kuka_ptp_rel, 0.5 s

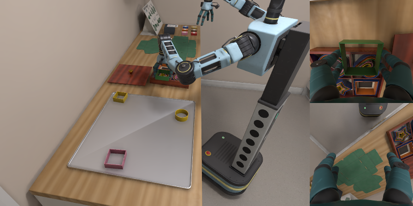R joints 96 30 -68 73 -92 115 134, 540 -179 1161, 0 0 -100, 0 100 0, 112, tips 19 -66 131, 19 66 131, -19 66 131, -19 -66 131. L joints 48 52 -42 96 -114 103 61, 491 313 946, -1 0 -100, 87 50 0, 85, tips 19 50 131, 19 -51 131, -19 -52 131, -19 51 132. Torso joints 729. Base. Camera -263 1132 1589, 56 -55 -63, -70 -71 0

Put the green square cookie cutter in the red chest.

R: PTP_REL {A1 0.00, A2 0.05, A3 0.02, A4 0.12, A5 0.03, A6 0.02, A7 0.07}
L: PTP_REL {A1 10.28, A2 -18.19, A3 -6.56, A4 -17.72, A5 -6.39, A6 -0.03, A7 0.52}
L: GRIP(68.6)
L: SET_thumb({thumb_x 0.0, thumb_y -3.9, thumb_z -0.5})
L: SET_index({index_x 0.0, index_y 6.4, index_z 0.3})
L: SET_middle({middle_x 0.0, middle_y 6.4, middle_z 0.7})
L: SET_ring({ring_x 0.0, ring_y -6.0, ring_z 0.5})
